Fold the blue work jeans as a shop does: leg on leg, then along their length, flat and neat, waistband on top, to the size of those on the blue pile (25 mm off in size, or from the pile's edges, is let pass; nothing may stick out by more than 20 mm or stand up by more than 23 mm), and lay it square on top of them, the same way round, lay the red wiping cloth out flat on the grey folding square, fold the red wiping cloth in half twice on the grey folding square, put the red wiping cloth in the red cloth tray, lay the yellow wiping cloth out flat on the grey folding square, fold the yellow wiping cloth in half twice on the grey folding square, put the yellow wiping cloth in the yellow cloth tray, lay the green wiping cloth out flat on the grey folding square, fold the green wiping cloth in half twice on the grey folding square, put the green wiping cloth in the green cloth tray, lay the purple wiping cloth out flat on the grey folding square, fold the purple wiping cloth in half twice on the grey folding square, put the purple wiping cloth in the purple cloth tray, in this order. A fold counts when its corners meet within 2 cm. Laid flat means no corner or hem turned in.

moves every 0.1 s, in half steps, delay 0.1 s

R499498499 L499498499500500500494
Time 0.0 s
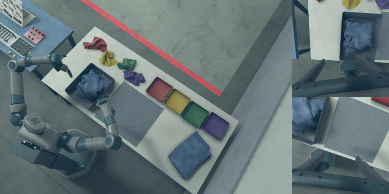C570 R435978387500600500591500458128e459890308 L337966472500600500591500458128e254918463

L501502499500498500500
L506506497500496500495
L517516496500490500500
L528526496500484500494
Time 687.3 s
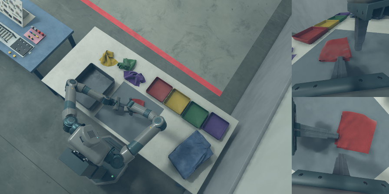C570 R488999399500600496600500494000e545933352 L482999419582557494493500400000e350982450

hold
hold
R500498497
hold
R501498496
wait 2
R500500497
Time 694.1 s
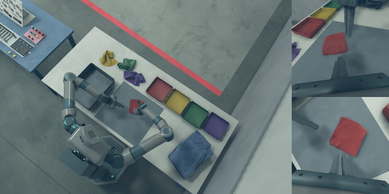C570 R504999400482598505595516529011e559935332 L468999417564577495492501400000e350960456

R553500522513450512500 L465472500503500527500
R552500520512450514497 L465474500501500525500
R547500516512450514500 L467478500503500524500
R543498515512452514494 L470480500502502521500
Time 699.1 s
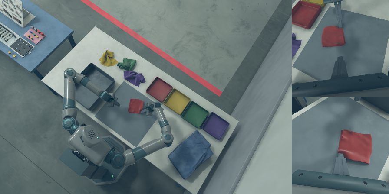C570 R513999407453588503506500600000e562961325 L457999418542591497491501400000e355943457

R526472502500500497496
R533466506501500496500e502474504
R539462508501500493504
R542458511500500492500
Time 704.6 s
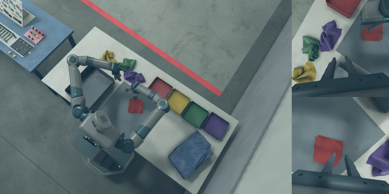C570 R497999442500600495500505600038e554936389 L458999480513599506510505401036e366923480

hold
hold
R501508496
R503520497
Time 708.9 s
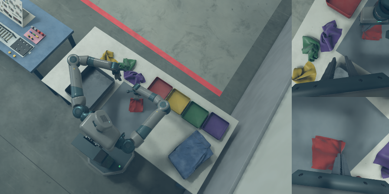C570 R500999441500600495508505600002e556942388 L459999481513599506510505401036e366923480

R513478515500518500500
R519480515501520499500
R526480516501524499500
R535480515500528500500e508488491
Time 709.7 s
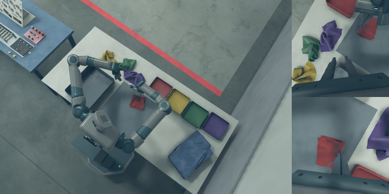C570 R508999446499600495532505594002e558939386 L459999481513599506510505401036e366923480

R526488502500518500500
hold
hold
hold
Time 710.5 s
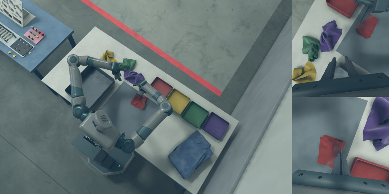C570 R513999447498600495545505589002e560938384 L459999481513599506510505401036e366923480

R533492500503532500500
R540492501501536499500
R545492501501538499500
R548492501501536499500e516494482
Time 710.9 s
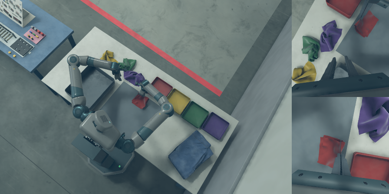C570 R518999448498600497559504581002e562937382 L459999481513599506510505401036e366923480

R550490499501534499500
R551490498501532499500
R551490498501530499500
R552492499500526500500
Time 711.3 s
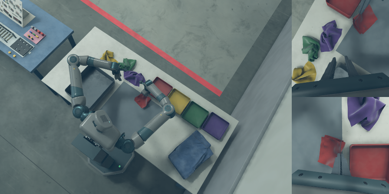C570 R525999448498600497572503569002e565936379 L459999481513599506510505401036e366923480

R554492500499522499500
R554494503
R553496505
R551496506
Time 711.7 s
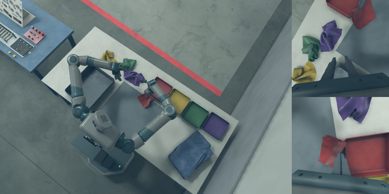C570 R534999448498600497580504560002e567936376 L459999481513599506510505401036e366923480

R553498508501500499500
R552498512501498499500e503506497
R550498513501496499500
R545498519501494499500
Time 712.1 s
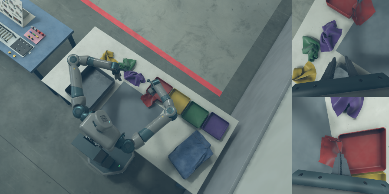C570 R542999450498600497580503560002e569937374 L459999481513599506510505401036e366923480

R542500522500492500500
R541502529501488501500
R540504534501484501500
R540506534503480500500
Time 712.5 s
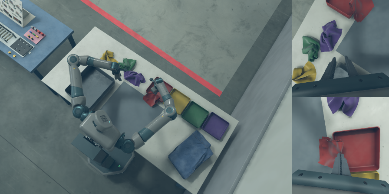C570 R549999454498600497576504564002e568938375 L459999481513599506510505401036e366922480

R535506532501478499500
R530506527501480499500 L500498497
R521504522501484499500
R513502512
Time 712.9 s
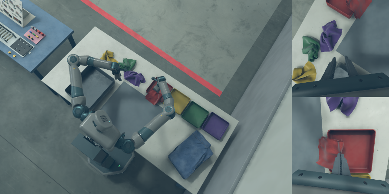C570 R554999459498600497569503572002e566942378 L459999481513599506510505401036e366922480

hold
R503498500
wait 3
R503498503501498501500 L514500494500504497500
R509500511504496498500e491502510 L532504489500510494500
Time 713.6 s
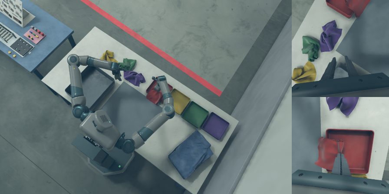C570 R555999460499600498567503574002e565943379 L459999481513599506510505401036e366922480

R515502522507494495500 L563508482498520490500
R521504533510492492500 L588512475498528487500
R526504540511490491500 L608514471498534485500
R526506543514490491500 L617516466498538482500
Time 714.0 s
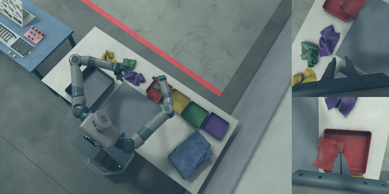C570 R557999463500600500565500576002e564943381 L466999479517598504502504400036e371924481

R526506543514490491500 L619516468496538480500e578530512
R525504541514492491500 L615518469496536480500
R524504539514494491500 L615522466493534480500
R524506536515496489500 L614528464492534479500
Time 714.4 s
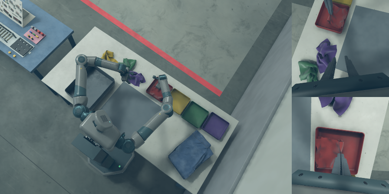C570 R561999470504600507560492579002e562944383 L484999474526597498482503402036e383928483

R521506533515498489500 L614530464491532481500e578552504
R521506530512498490500 L610528465491530481500
R517504523511498491500 L591522472494524483500
R514502518 L568516478495518487500
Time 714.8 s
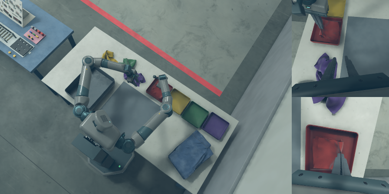C570 R565999476510599514558483579002e561946384 L502999469534593487465500406036e395935484

L540508485497512492500
hold
L507498495500502497500
hold
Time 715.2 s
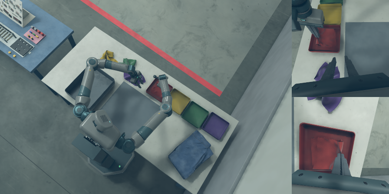C570 R567999479512598517557480579002e560946385 L511999467537591482457500410036e401940483

hold
hold
L508504497500502497493
L520512493497504494487
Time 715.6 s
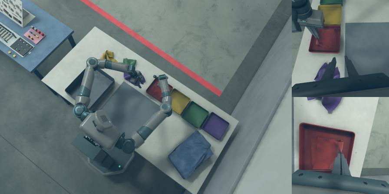C570 R567999479512598517557479579002e560947385 L511999466538591482457500410036e401940483

L538520488495508490500
L555528485492510488493e539544495
Re495500506 L567534483491512483500
R500498497 L576540480489514482494
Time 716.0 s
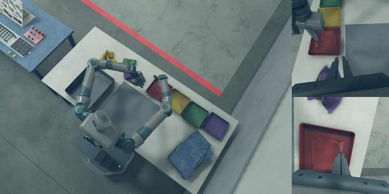C570 R567999479512598517557479579002e560947385 L516999465541589479454500411016e404944483

L577542478491514481500
L573546477492514482500
L561548475492510485500
L551548476494508486497e540558483
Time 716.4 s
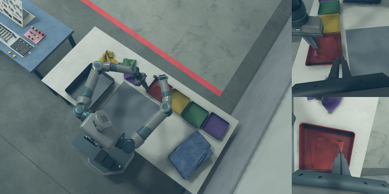C570 R567999479512598517557479579002e560946385 L527999462547583470447499415010e412954481

L543550477494506489500
L539552476495504490500
L533554476497504492500
L529552480498502493495
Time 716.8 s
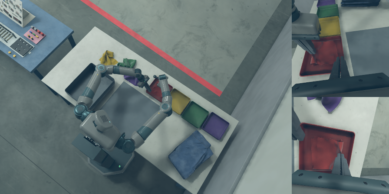C570 R567999479512598517557479579002e560945385 L535999459550579465443500418004e417962479

L522542485497502494500
L515534489498502496500
hold
L504508496
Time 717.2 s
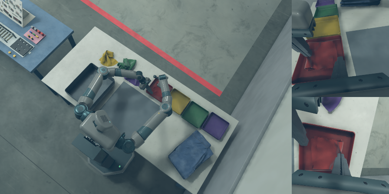C570 R567999479512598517557479579002e560945385 L539999457552577463442500418000e421969476

L503500497
hold
hold
hold
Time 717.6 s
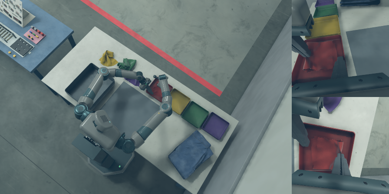C570 R567999479512598517557479579002e560945385 L540999456552577463442500419000e421970476

L499502499
L501506499
L504512498
L506514500
L507516498
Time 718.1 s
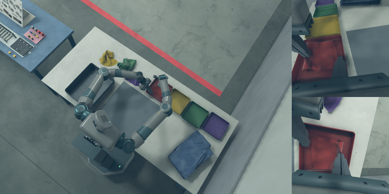C570 R567999479512598517557479579002e560945385 L540999456552577463442500419000e422971475

L507514498
L506510497
L501506499
L500506497
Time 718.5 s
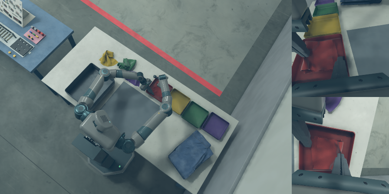C570 R567999479512598517557479579002e560945385 L542999456552577463442500419000e423973474

R499500499
R497506497500498500500
R498510496500496500500
R498516496499492499500
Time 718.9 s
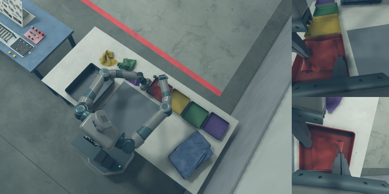C570 R567999479512598517557479579002e560946385 L542999456553576463442501419000e423973474

R498518496499492499500
R498518496497490500500
R497516494497492500500
R497514494497492500500
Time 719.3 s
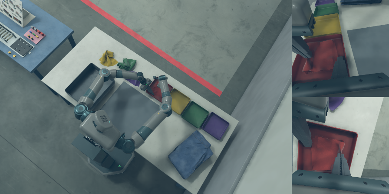C570 R567999478511598516554480582002e559948385 L542999456553576463442501419000e423973474

R495512493497492500500
R495510493497492500500
R494510492497492500500
R494508492499492499500
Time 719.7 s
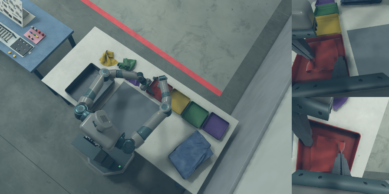C570 R566999478511598515550482584002e559949385 L542999456553576463442501419000e423973474

R494506492499492499500
R495504493
R497502494499496501500
hold
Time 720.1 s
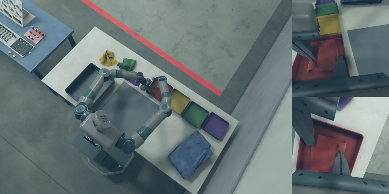C570 R565999477510598515547482587002e560950385 L542999456553576463442501419000e423973474

R498500496
hold
hold
hold
R498500496500500500515
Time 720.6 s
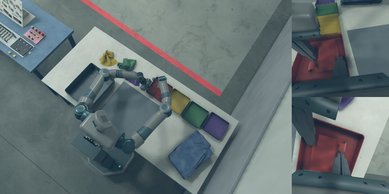C570 R565999476510599514546483587002e560950385 L542999456553576463442501419000e423973474

R498500496500500500508
R497498494
R495496493501500499506
R494496492
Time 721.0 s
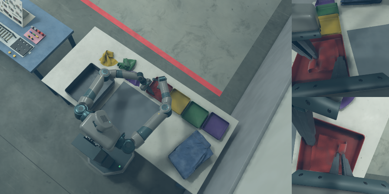C570 R565999476509599514546483587010e560950385 L542999456553576463442501419000e423973474

R494496492500500500506
R494496492
R494494492
R495490493
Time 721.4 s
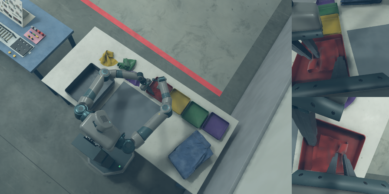C570 R564999475510598515546483587021e561949384 L542999456553576463442501419000e423973474

R498484493
R500474494
R501462493500500500504
R501456493
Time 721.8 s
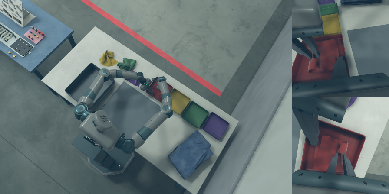C570 R564999474510598514546483587021e562948383 L542999456553576463442501419000e423973474

R504454493
R509456484503502503497e515474484
R517458475505506507500 Le508502497
R528462461509510511500
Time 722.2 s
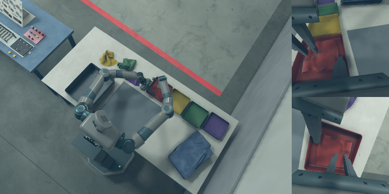C570 R565999473510598515546483587022e563944381 L542999456553576463442501419000e423973474

R535464453509514514500
R532470453509512514500
R525474461508510512500
hold
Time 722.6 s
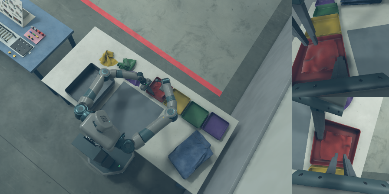C570 R569999467505598519552481583022e571940372 L542999456553576463442501419000e423973474

R506490487
R500496494501502501500
R500498497
hold
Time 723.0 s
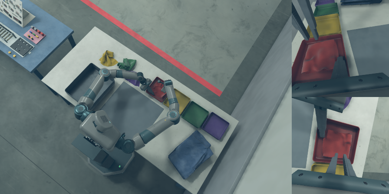C570 R571999464502598521555481581022e574940367 L542999456553576463442501419000e423973474

hold
L496506499
L494506503
L493504505
L492502506
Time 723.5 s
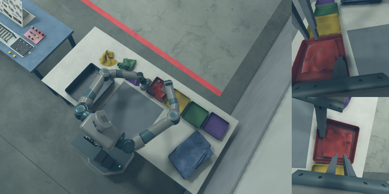C570 R571999464502598521555481581022e574940367 L542999456553576463442501419000e423973474

L493500505
L494496503
L496484502
L496474502500500500514
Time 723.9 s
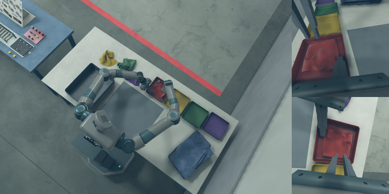C570 R571999464502598521555481581022e574940367 L541999457553577463442501419000e423973475

L497470500500500500508
L497472503500500500506
L502480510
L506486517501500499510
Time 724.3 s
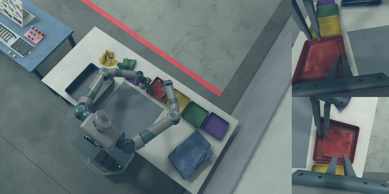C570 R571999464502598521555481581022e574940367 L541999458552577463442500419016e422971475

L511490521503500497500
L512492522504500498505
L511494515
L506498511
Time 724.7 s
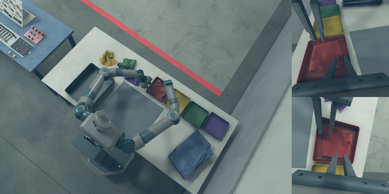C570 R571999464502598521555481581022e574940367 L543999461553577464442502419031e423970475

L504506504501500499500
L500514503e508508494
L500522500
L497526500
